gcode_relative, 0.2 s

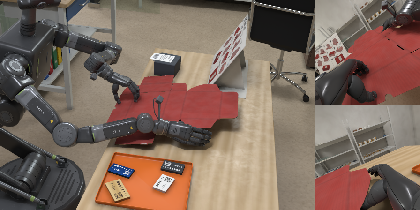R 823 -216 38, 66 60 -46, 73 -64 22, 96, tips 15 -11 123, 21 104 124, 4 105 125, -13 106 122, -28 103 103. L 496 3 17, 27 -8 -96, -96 0 -27, 62, tips 15 -8 124, 21 -85 126, 4 -85 125, -13 -85 122, -28 -88 109. Base. Camera 786 -1613 1017, -8 84 -53, 99 12 4

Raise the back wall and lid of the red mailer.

T1 G91 G1 X-3.4 Y1.5 Z6.7 A2.7 B1.1 C-0.4 S96.0
T2 G91 G1 X1.0 Y-0.5 Z-1.5 A0.5 B6.5 C0.1 S63.2
